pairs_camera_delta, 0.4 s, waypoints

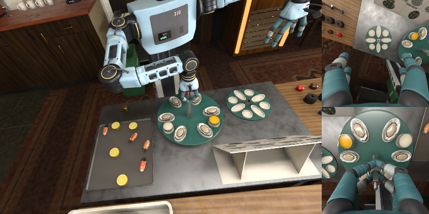R 140 -44 794, 15 63 76, -99 14 7, 0, tips 18 -3 129, 19 6 130, -19 11 131, -19 -10 131. L 506 -290 657, 15 62 77, -91 39 -14, 112, tips 19 66 131, 19 -66 131, -19 -66 131, -19 66 131. Base. Camera 824, -15 -63 -77

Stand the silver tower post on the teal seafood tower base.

R: position x=+0 y=+3 z=+4 rotation rx=+0.0 ry=+0.0 rz=+0.0 thumb thumb_x=+0 thumb_y=+25 thumb_z=-18 index index_x=+0 index_y=-38 index_z=-32 middle middle_x=+0 middle_y=-40 middle_z=-32 ring ring_x=+0 ring_y=+39 ring_z=-33 | L: position x=+0 y=+0 z=+0
